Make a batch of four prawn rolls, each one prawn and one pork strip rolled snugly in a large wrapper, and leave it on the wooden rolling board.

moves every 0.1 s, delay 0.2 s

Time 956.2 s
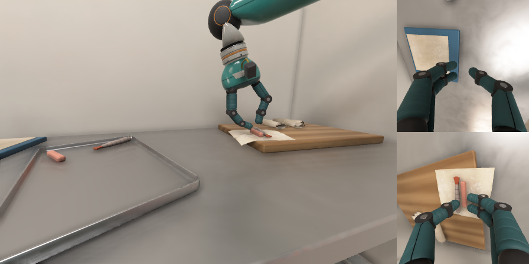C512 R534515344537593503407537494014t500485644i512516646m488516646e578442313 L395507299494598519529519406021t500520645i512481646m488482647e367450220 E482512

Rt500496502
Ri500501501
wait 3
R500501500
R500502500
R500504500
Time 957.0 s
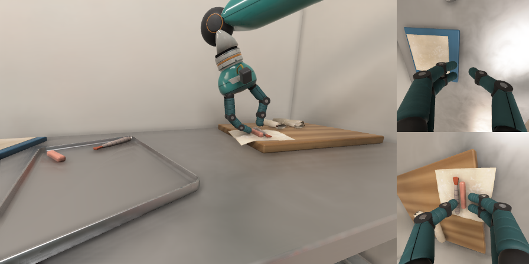C512 R533516344540591503409540494019t500481646i512518647m488517646e576443314 L395507299494598519529519406021t500520645i512481646m488482647e367450220 E482512

R500504500
R501503500
R501501501500499500500
R502500501500497500500
R503500501500495500500
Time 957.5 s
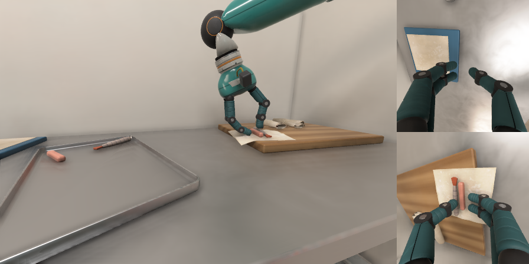C512 R534518344540591503409540493019t500481646i512517647m488517646e576444314 L395507299494598519529519406021t500520645i512481646m488482647e367450220 E482512

R503500501500494500500
R503500501500494500500
R502500501500496500500
R502500500500498500500e501496498
R501500500500499500500
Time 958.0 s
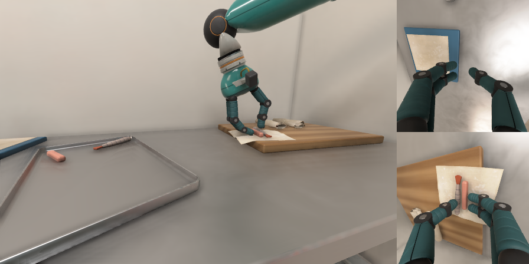C512 R535518345540591507410541485019t500481646i512517647m488517646e578443313 L395507299494598519529519406021t500520645i512481646m488482647e367450220 E482512

hold
hold
hold
hold
hold
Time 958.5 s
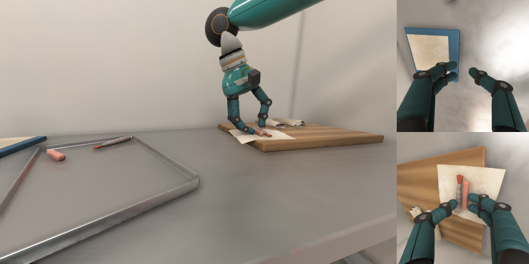C512 R535517345540591507410540483019t500481646i512517647m488517646e578442313 L395506299494598519529519406021t500520645i512481646m488482647e367449220 E482512

R500501500
hold
R499502500
hold
R501501501500499500500
R503501501500498500500
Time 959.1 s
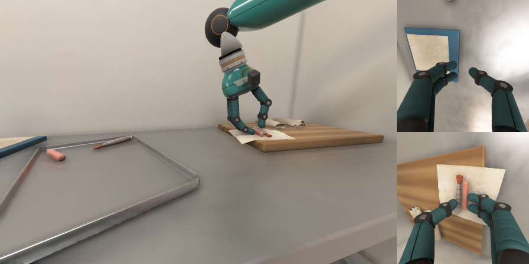C512 R535517345540591507410540484018t500481646i512516646m488517646e578442313 L395506299494598519529519406021t500520645i512481646m488482647e367449220 E482512

R503501501500497500500i500502501m500501501
R503501501500497500500
R503501501500497500500m500502501
hold
R502501501500499500500i500502501
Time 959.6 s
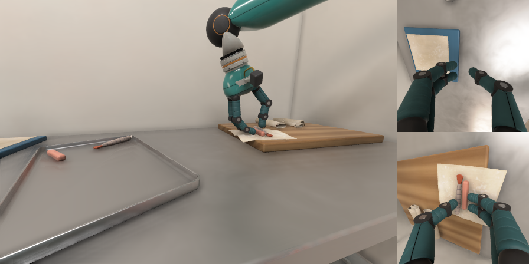C512 R536517346539592509411540480018t500481646i512517646m488517646e579442313 L395507299494598519529519406021t500520645i512481646m488482647e367449220 E482512

hold
Ri500502500
R500502500
Ri500502500
hold
Rm500502501
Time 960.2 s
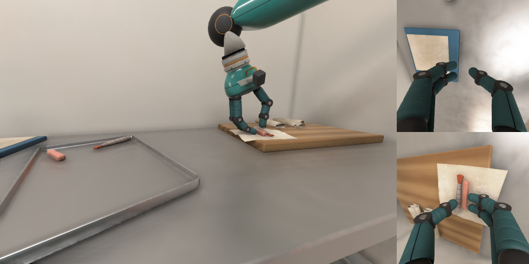C512 R536517346539592509411540478018t500481646i512517646m488517646e580442313 L395507299494598519529519406021t500520645i512481646m488482647e367449220 E482512

R501500500
R501498500
R499496500500501499500m500502501
R497493500501502499500i500499500m500501500
R494493500501503498500m500499500
R492495500501503497500m500499499
R490497500501503497500
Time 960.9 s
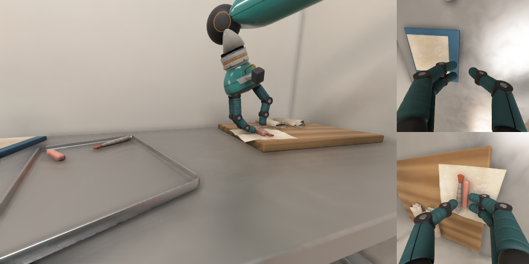C512 R536515346540591509411541480020t500481646i512518647m488519647e578441313 L394506299494598519529519406021t500520645i512481646m488482647e367449220 E482512

R489500499500504497500
R489501498500504497500
R490501498501503497500
R490500498501502498500
R489501498500502498500
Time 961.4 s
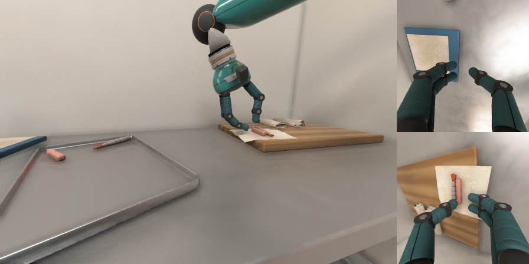C512 R531514345546589507412546486019t500481646i512518646m488518646e571442315 L394506299494598519529519406021t500520645i512481646m488482647e367449220 E482512

R489502498500502497500
R490504498500502497500
R492506499
R494507499500501498500
R494507500e489501501
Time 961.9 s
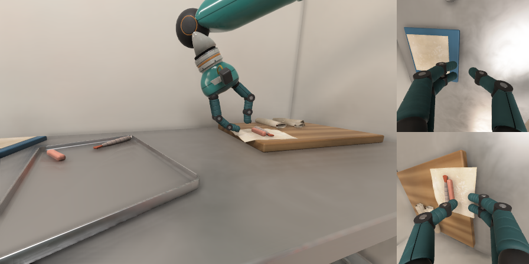C512 R525516344551586506414551490019t500481646i512518646m488518646e562443317 L394507299494598519529519406021t500520645i512481646m488482647e367449220 E482512

R495506500501500499500
R497503500501500499500
hold
hold
hold
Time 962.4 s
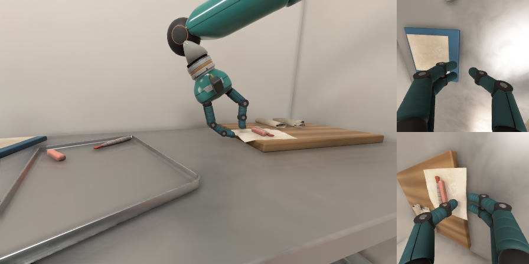C512 R522518344553585506416553491019t500481646i512518646m488518646e558444317 L395507299494598519529519406021t500520645i512481646m488482647e367449220 E482512

R500501500
R500502500
R500503501
R501504501
R501505501
R501504500
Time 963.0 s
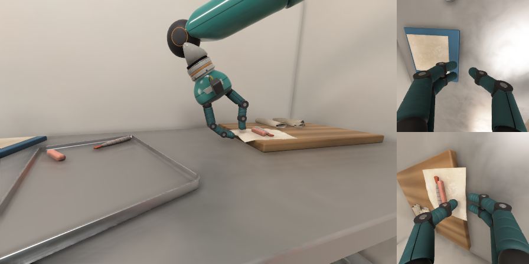C512 R523519344553585506416553491019t500481646i512518646m488518646e558445317 L395507299494598519529519406021t500520645i512481646m488482647e367449220 E482512

R502503500
R504502500
R505501501
R505500501
R504500501
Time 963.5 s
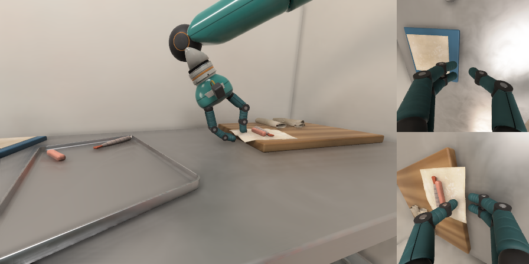C512 R524521344553585506416553491019t500481646i512518646m488518646e559445317 L395507299494598519529519406021t500520645i512481646m488482647e367449220 E482512

R504500500
R503499500
R502497500
R501496500500500501500
R501496499499500502500
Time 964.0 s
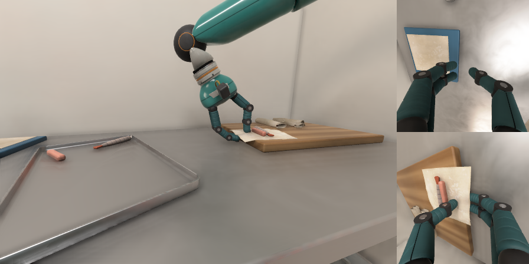C512 R526521345553585506416553491019t500481646i512518646m488518646e561445317 L395507299494598519529519406021t500520645i512481646m488482647e367449220 E482512

R500497499499500502500
R499498500500500502500
hold
R500499500
hold
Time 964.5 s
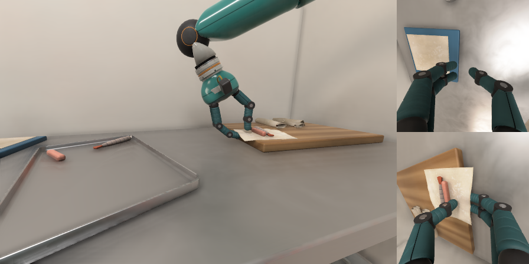C512 R526519344550586505414550491019t500481646i512518646m488518646e563444317 L394507299494598519529519406021t500520645i512481646m488482647e367449220 E482512

hold
R501500500t500505500i500496500m500496500
Ri500495500
R502500501t500505500m500496500
R502500501t500505500i500495500m500495500
R502500500t500505500i500495500
